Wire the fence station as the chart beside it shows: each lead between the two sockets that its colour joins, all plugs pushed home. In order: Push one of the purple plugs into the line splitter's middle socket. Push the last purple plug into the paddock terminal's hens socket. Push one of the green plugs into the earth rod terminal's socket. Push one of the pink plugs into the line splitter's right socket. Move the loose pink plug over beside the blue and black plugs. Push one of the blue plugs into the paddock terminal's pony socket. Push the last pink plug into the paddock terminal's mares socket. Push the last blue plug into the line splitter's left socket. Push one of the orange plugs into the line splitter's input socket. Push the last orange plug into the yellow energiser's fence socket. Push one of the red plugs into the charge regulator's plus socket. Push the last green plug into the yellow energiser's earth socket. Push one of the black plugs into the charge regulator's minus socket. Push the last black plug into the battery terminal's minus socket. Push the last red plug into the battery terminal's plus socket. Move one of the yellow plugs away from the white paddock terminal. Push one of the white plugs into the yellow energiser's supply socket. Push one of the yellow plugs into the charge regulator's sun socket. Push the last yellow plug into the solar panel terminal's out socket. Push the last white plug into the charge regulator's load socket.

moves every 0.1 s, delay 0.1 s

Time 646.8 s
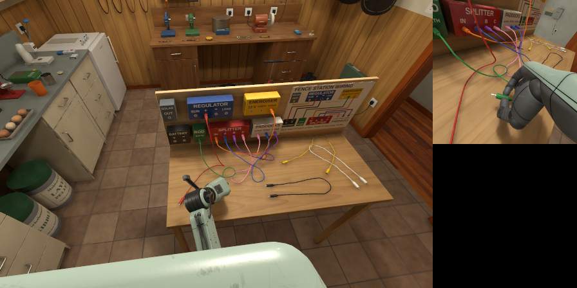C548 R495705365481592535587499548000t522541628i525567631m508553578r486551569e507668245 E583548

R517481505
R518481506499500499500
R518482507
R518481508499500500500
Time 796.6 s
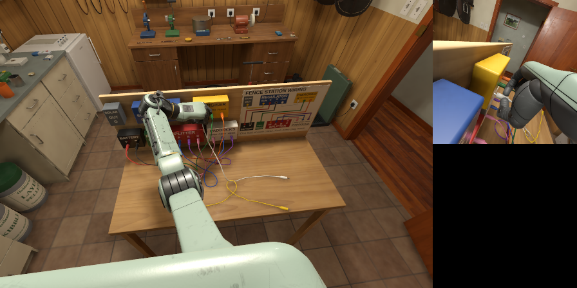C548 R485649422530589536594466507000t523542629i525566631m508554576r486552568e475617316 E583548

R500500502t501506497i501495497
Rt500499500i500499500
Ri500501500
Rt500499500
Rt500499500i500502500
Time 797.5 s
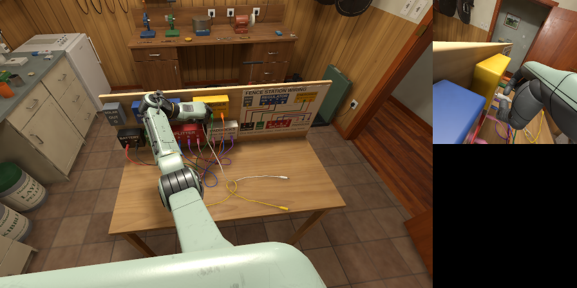C548 R485649423529589536594466507006t523537629i524571631m508553577r486552568e475617316 E583548

Rt499500500m500500507r500499506
Rt500502500m500500507r500499506
Rm500499506r500498505
R500500499501500500500r500498504
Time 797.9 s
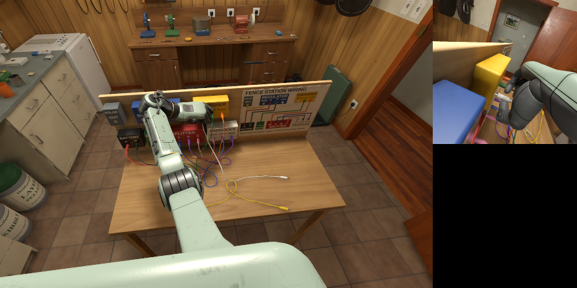C548 R485649423529589536594466507009t522536629i524576631m508553587r486550577e475617316 E583548

R501501496503499500500r500499502
R501502494505499501500m500500501
R501502494506499501500
R501502494506498500500
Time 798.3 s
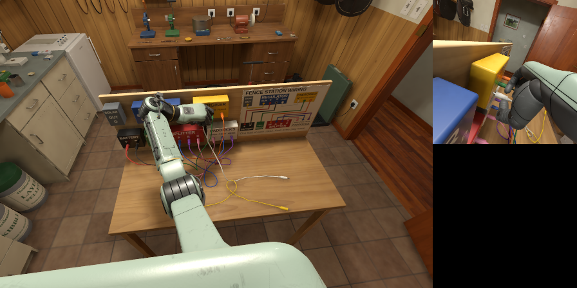C548 R485649421528587541594467506008t523537629i524576631m508552589r486548579e476621313 E583548

R501503494505498500500
R501502495504499501500
hold
hold
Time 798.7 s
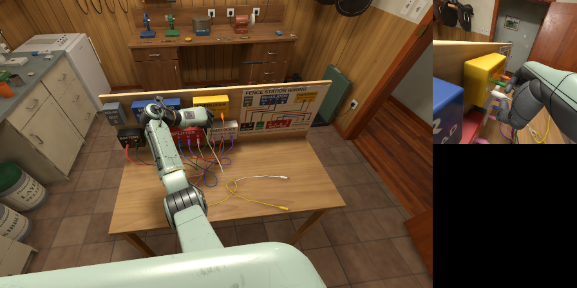C548 R485650419526584547594467506008t523537629i524576631m508552589r486548579e477629308 E583548

hold
R500501499t500501500i500498500
R500501498t499504500i500495500
R500500498
Rt500503500i501495500
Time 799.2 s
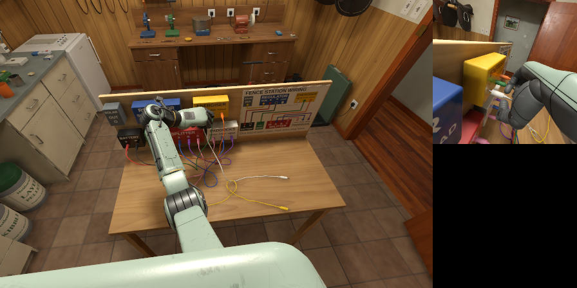C548 R485650419527584547594467506006t522538629i524574631m508552589r486548579e478629308 E583548

Ri501495500
Rt500502500i500495500
Rt500503500i500495500
Rt500504500i500495500
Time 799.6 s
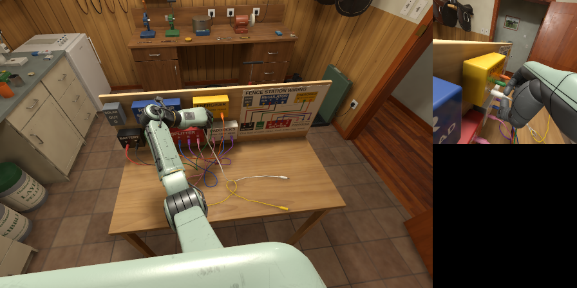C548 R485650419527584547594467506000t522541629i525568631m508552589r486548579e478629308 E583548

Rt500504500i500500499
Rt501502498i501497498
Rt501506496i501493496m500500497r500501497
R500499501t501509495i502489495m500499496r500500496
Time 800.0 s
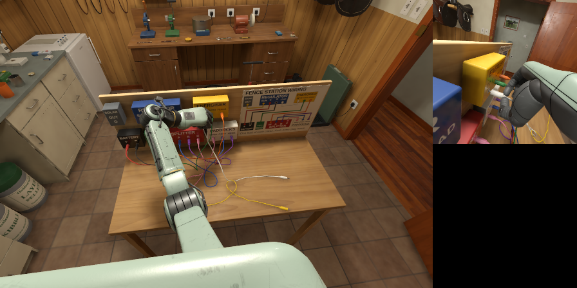C548 R485650419527584547594467506000t522544629i525567631m508552590r486548579e477629308 E583548

R500498503t501510495i502489495m500500496
R499498504m500500496r500500497
R499499505m500500496r500500497
R498500505t502511495m500500496r500500497
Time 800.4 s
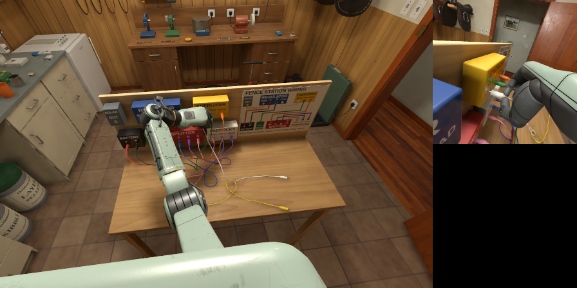C548 R485650420527584547594467506000t522544629i525564631m508552585r486548575e477629309 E583548

R498500506m500500496r500501497
R498499507m500500496r500501497
R498499508
R497500508m500501497r500501497
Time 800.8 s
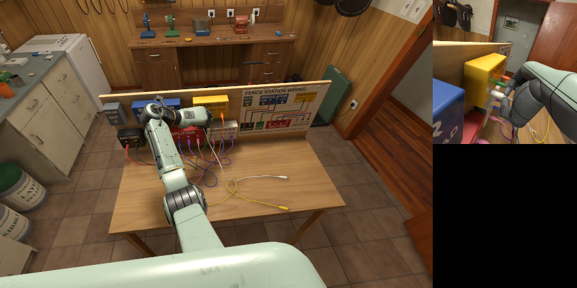C548 R485650421527584547594467506000t521544629i525565631m508552579r486549571e477628310 E583548

R497501507
hold
Ri502489494m500501499r500502499
hold
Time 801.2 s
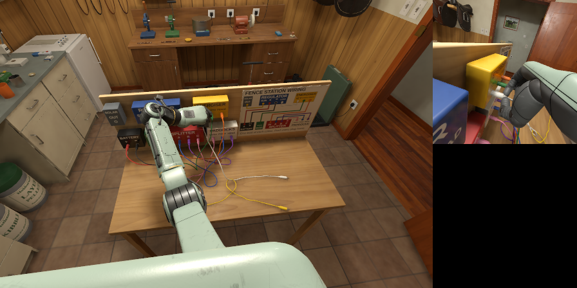C548 R485650422527584547594467505000t521544629i525565631m508553576r486550568e477627311 E583548

hold
R498500505
R499500503
R500500502
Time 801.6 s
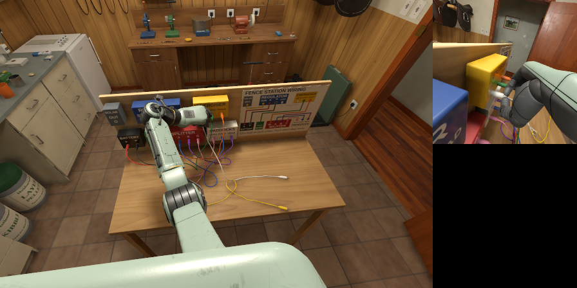C548 R485650422527584547594467505000t521544629i525565631m508554576r486552567e477627310 E583548

R500500501
R500500499
R500499498
R500499498
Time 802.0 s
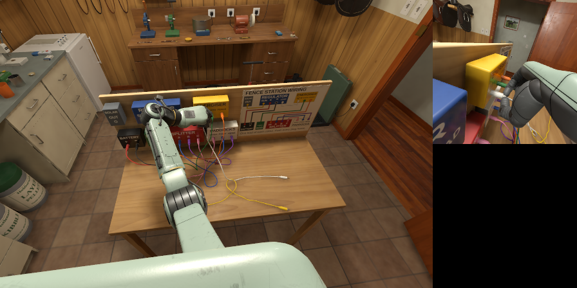C548 R485650421527584547594467506000t522544629i525564631m508554576r486552567e477628309 E583548

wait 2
R500499499t501509495i502491495m500500501r500499501
R500499500t501503498i501500498m500499506r500498505
Rt500495499i499509499m500499510r500497510
Rt500492500i498511500m499501509r500499508
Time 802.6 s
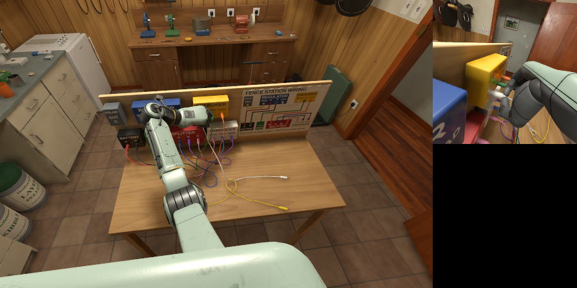C548 R485650421527584547594467506000t522544629i525566630m508553580r486550571e477628309 E583548

Rt500492500i498511500m499500507r500499506
Rt500496501i499505501m500500503r500499503
Ri500501500m500500502r500499502
Rm500500502
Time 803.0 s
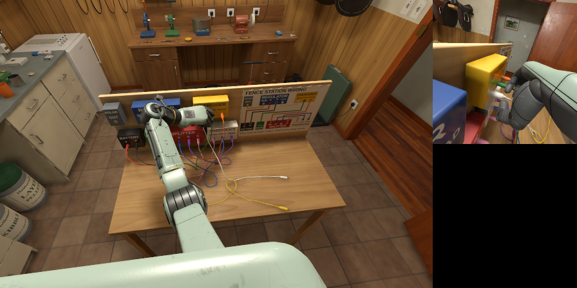C548 R485649421527584547594467506010t522536629i524577631m508553588r486548579e477628309 E583548

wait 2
R500497498t500499500i500501500
R499493496
R497489491
R495487486500499500500
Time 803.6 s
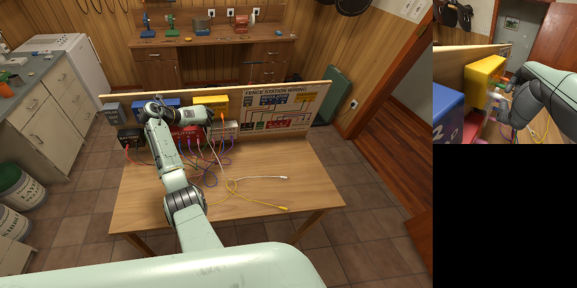C548 R485647419527584547594467506011t522535629i524578631m508553590r486548579e477628308 E583548

R493492477499496500500
R492499470498492501500
R492503469498488501500
R492504471497486501500
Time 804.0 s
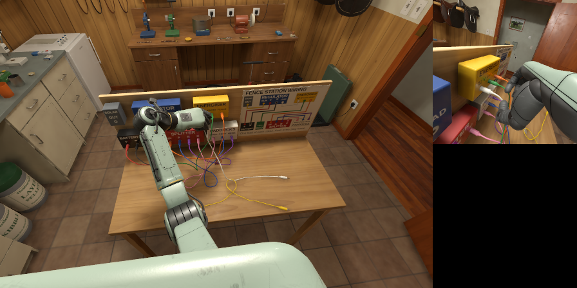C548 R481645409521585548594468515011t522535629i524578631m508553590r486548579e478636301 E583548

R493505473497485502500
R494505475497485502500
R494506476497485502500
R494506476497485502500
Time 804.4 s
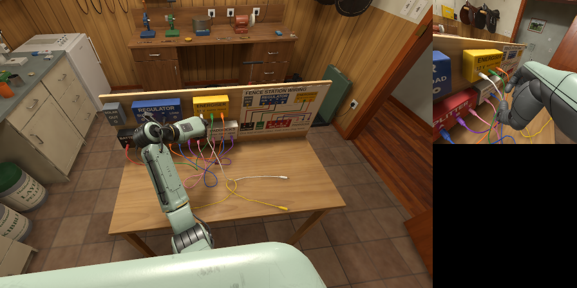C548 R477647397508588548588472538011t522535629i524578631m508553590r486548579e482648289 E583548

R495508474496484502500
R496509473496484502500
R497512473497485503500
R498515474497485503500
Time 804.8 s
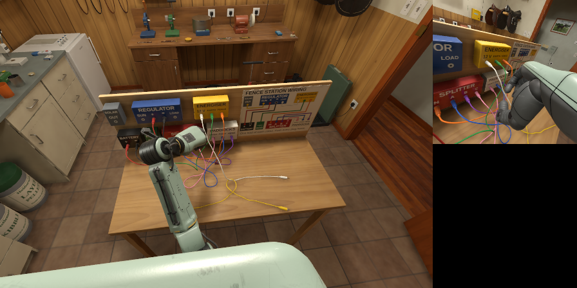C548 R473651384494590544577477559011t522535629i524578631m508553590r486548579e488656278 E583548

R498519475496485502500
R498522475496485502500
R498524476497485503500
R498525477497485503500
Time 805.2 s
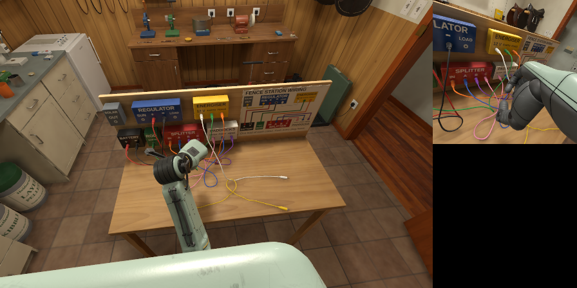C548 R471660372481591536562483576011t522535629i524578631m508553590r486548579e495663266 E583548

R498527478497485502500
R498528478497485502500
R499530479497484503500
R500531480497484503500
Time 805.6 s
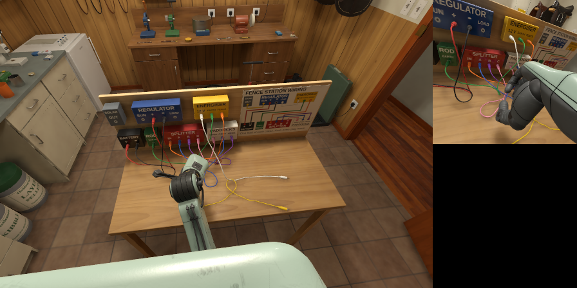C548 R469672362471592526543488589011t522535629i524578631m508553590r486548579e503667252 E583548

R500532480497485502500
R499533480497485502500
R499534480497485503500
R499533481497485503500
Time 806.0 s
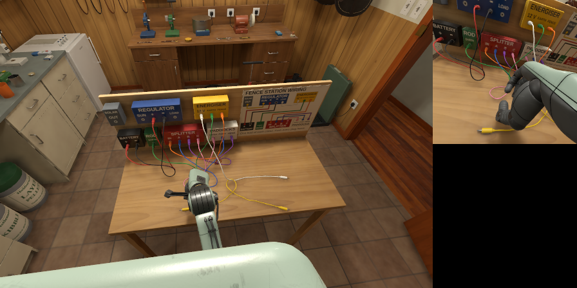C548 R469686352463592514521493598011t522535629i524578631m508553590r486548579e508669240 E583548

R500531483497486502500
R501529486498488502500
R501524488498490502500
R501519491498492501500
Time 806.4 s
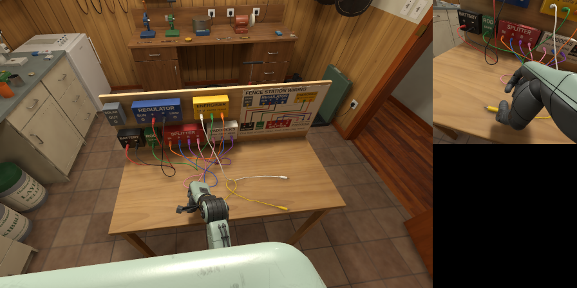C548 R468699343458591503501497600011t522535629i524578631m508553590r486548579e510669232 E583548

R501513494499495500500
R500508496499497500500
hold
R500501500
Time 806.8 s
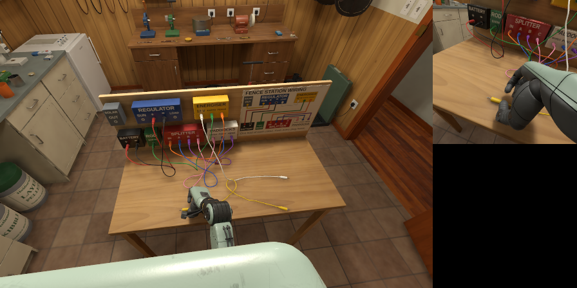C548 R469704341458591498493499600011t522535629i524578631m508553590r486548579e510669231 E583548

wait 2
R500501500
R500502500
R499505500501499500500
R497508501
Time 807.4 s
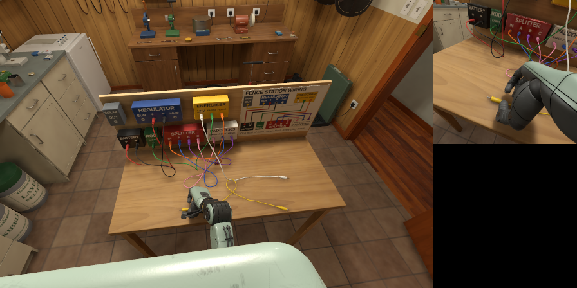C548 R469705341458591498493499600011t522535629i524578631m508553590r486548579e510669231 E583548

R496510501501499501500
R496512502501499501500
R496514502502499500500
R496513501502499500500
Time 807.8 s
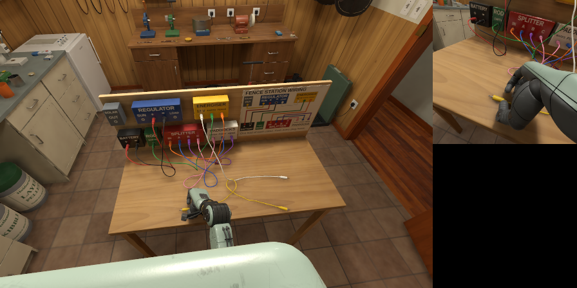C548 R467709341457590498491498600011t522535629i524578631m508553590r486548579e510669230 E583548

R496511500
R497508500501499501500
R498505501
R499503501
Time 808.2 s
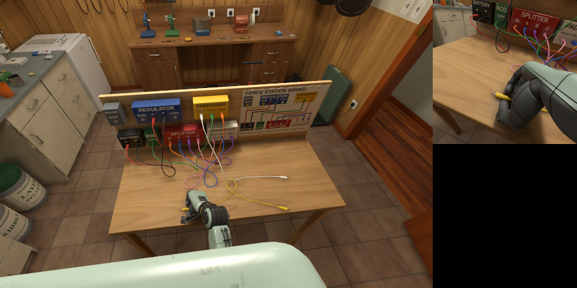C548 R465714342457590500490496599011t522535629i524578631m508553590r486548579e510669230 E583548

hold
R500503500
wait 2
R499502500t500502500i500498500
Rt499505500i500495500
hold
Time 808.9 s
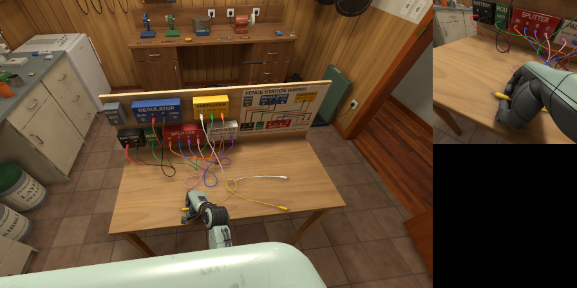C548 R465715342457590500490495599010t523536628i524577631m508553590r486548579e510669231 E583548

Ri500495500
Ri501495500
Ri501495500
Rt500501501i501495500
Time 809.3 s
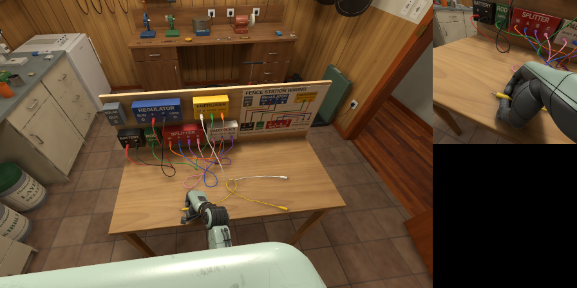C548 R465715342457590500490495599003t523540628i524571631m508553590r486548579e510669230 E583548

Rt500503501i500498500
Rt500500499i500499499m500500499
Rt500502498i500497497m500499497r500500498
Rt500503498i501495497m500499496r500500496
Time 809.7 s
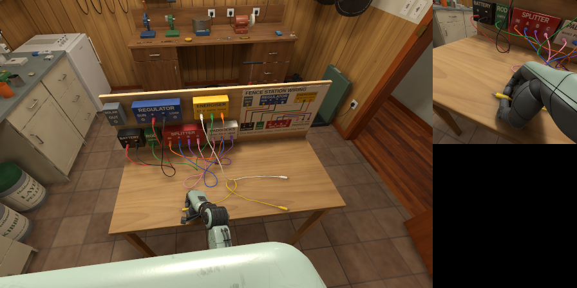C548 R465715342457590500490495599001t523541629i525568631m508553590r486548579e510669230 E583548

Ri501496498m500500496
Rt500505499i501496499m500500496r500500496
Rm500500496r500500497
Rm500500496r500501497
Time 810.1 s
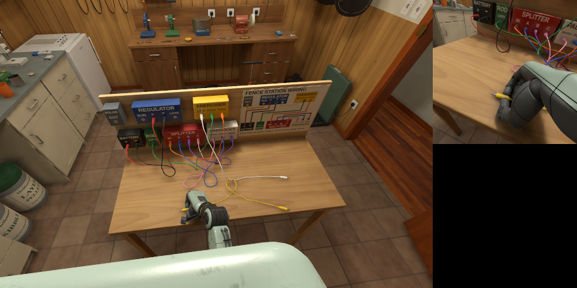C548 R465715342457590500490495599000t523541627i525567630m508553585r486548575e510669230 E583548

Ri500495498m500500496r500501497
Rm500500496r500501497
hold
Rm500501497r500501497
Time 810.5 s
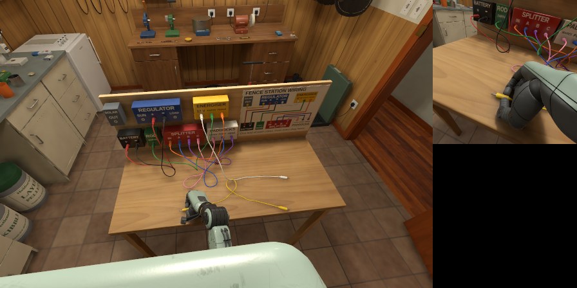C548 R465715342457590500490495599000t523541628i525567630m508553579r486550571e510669230 E583548

Rt500506498
R500498500t500507498i501494497m500501498r500501498
R500495500r500501499
R500493500
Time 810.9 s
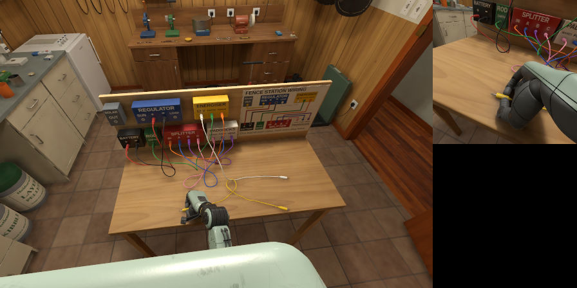C548 R465715342457590500490495599000t522542628i525567631m508554576r486551568e510669230 E583548

R500491500t501504499i501496498
R500489500t501503499m500500501r500500501
R500489500m500500502
R500494500r500500502
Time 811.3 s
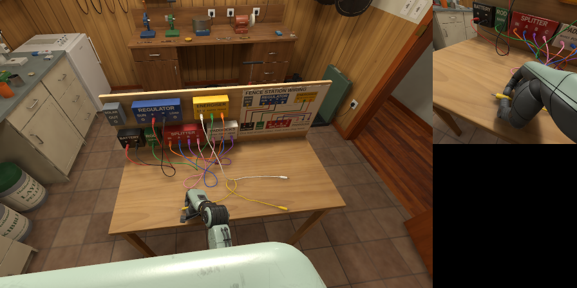C548 R465711342457590500490495599000t522541628i525567631m508554576r486551568e510669230 E583548

Rm500500502
hold
hold
R498499499
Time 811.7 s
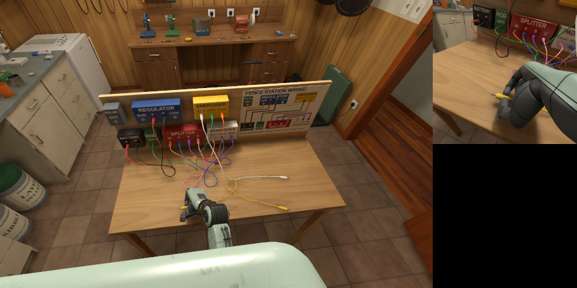C548 R465709342457590500490495599000t522541628i525567631m508554578r486551569e510669231 E583548

R496497498500500499500
R493496496
R489495494499500499500
R484493491498500498500
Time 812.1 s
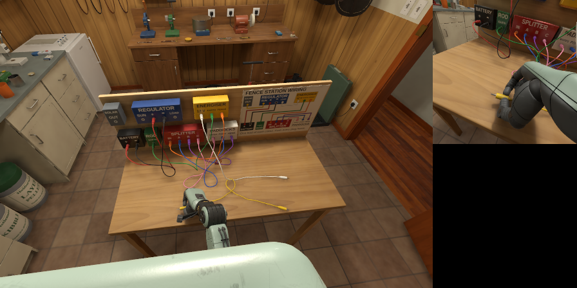C548 R463708341458591500490496599000t522541628i525567631m508554579r486551570e510669230 E583548

R482491490r500499500
R480491489499500498500t500505498m500500499
R479492488i501495498m500500498r500500499
R478493488499499499500t501506497i501494497r500501498
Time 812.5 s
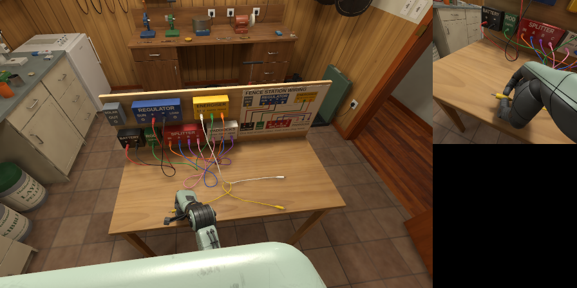C548 R454704336461592498490498599000t522542628i525567631m508554578r486551570e511669230 E583548

R478494489t501507497
R478495490i501493497m500500499
R477496489
R477495488t501508497
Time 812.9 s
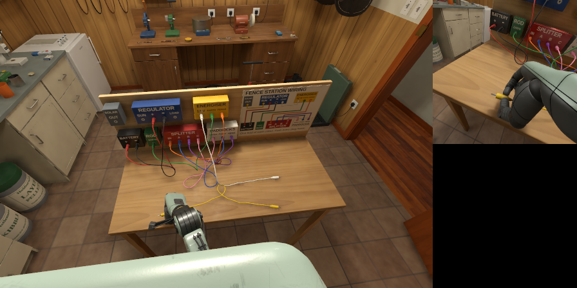C548 R444702331461592497489499599000t522542628i525567631m508554576r486552568e511669230 E583548

R477495489t501508496
R477496489499499500500
R477497490
R477497490500498501500
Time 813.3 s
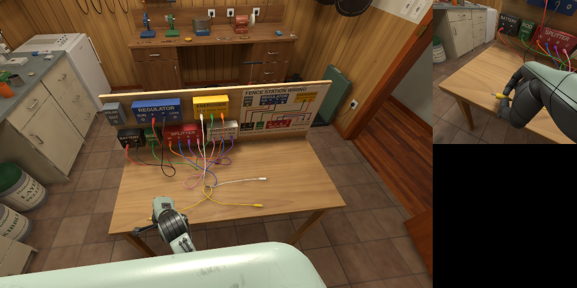C548 R434700327461592496489499599000t522542629i525567631m508554576r486552568e511669232 E583548

R477497490
R480498491500499500500t501507497
R486498494t501506497i500494497
R493499497i500495498
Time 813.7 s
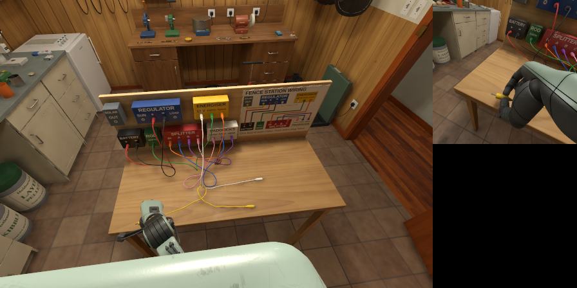C548 R425699323461592496487499599000t522542629i525567631m508554576r486552568e509669234 E583548

Rt501505498i501496498
Rt501504498m500500501
Ri501496498m500500502r500499501
Rr500499502
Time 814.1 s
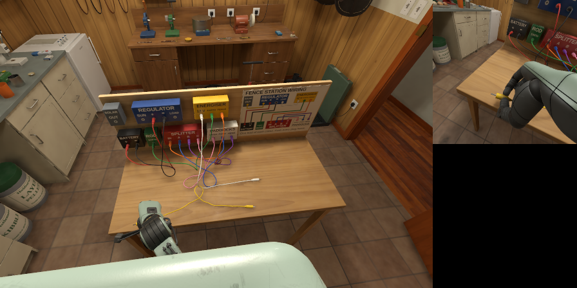C548 R424699322461592496487499599000t522542629i525567631m508554576r486552568e509669235 E583548

hold
hold
hold
B499500500
B491500500
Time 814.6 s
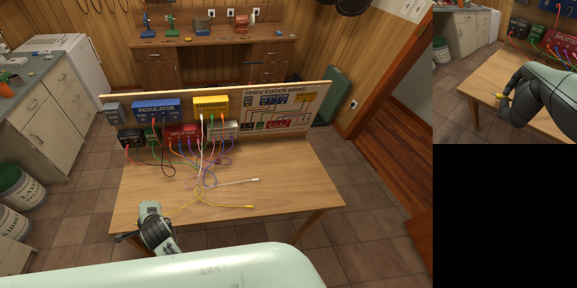C548 R424699322461592496487499599000t523542628i525567631m508554578r486551570e509669235 E583548

B478500500
B465500500
B456500500
B450500500
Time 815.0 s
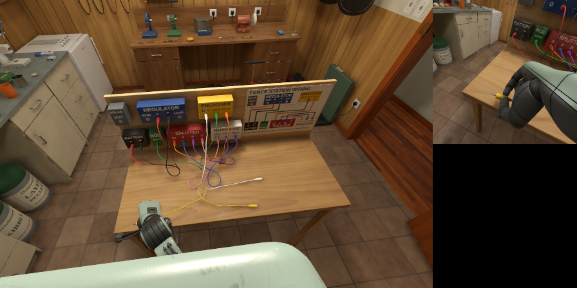C548 R423699322461592496487499599000t523542628i525567631m508554578r486551570e508669235 E583548

B448500500
B451500500
B458500499
B468500499
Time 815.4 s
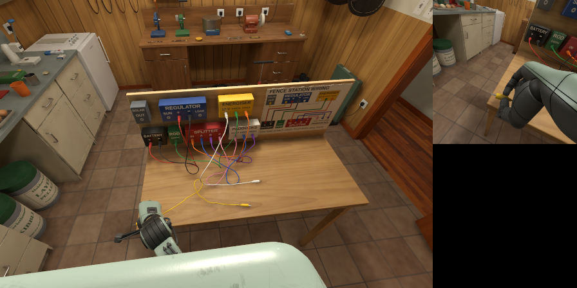C548 R424699322461592496487499599000t523542628i525567631m508554578r486551570e509669235 E583548

B480500500
hold
hold
B500500500
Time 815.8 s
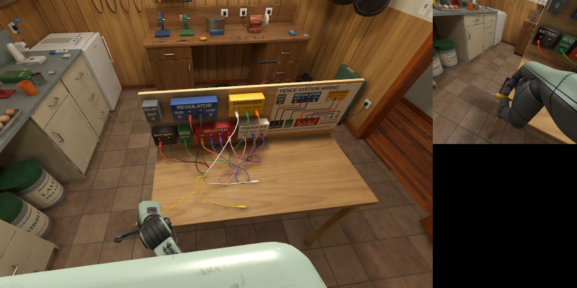C548 R424699322462592496487499599000t523542628i525567631m508554578r486551570e510669235 E583548

hold
hold
hold
hold
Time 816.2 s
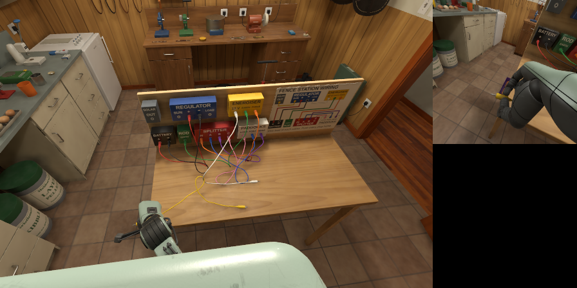C548 R424699322461592496487499599000t523542628i525567631m508554578r486551570e509669235 E583548

hold
hold
hold
B498500500
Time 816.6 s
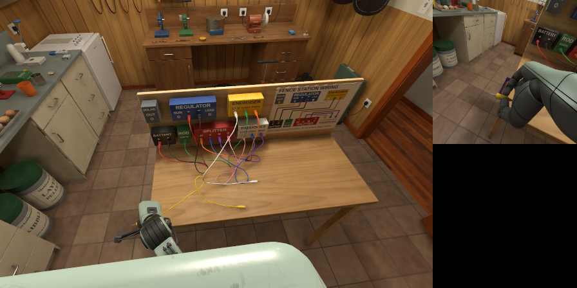C548 R424699322461592496487499599000t523542628i525567631m508554578r486551570e509669235 E583548

B488500500
B474500500
B462500500
B455500500
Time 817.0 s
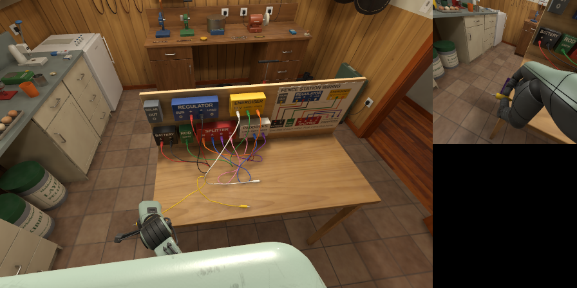C548 R423699322461592496487499599000t523542628i525567631m508554578r486551570e507669234 E583548

B453500500
B458500500
B468500499
B481500499
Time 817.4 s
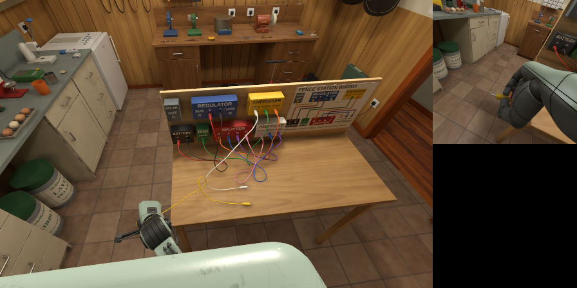C548 R424699322462592496487499599000t523542628i525567631m508554578r486551570e510669235 E583548

hold
hold
hold
hold
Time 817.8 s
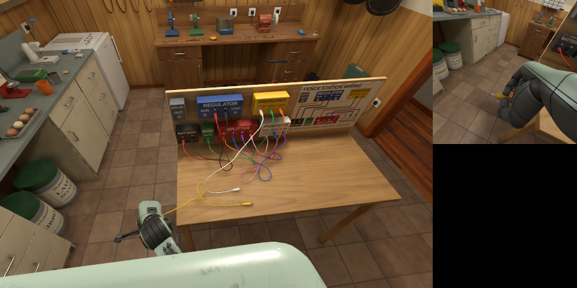C548 R424699322461592496487499599000t523542628i525567631m508554578r486551570e509669235 E583548

hold
hold
hold
hold
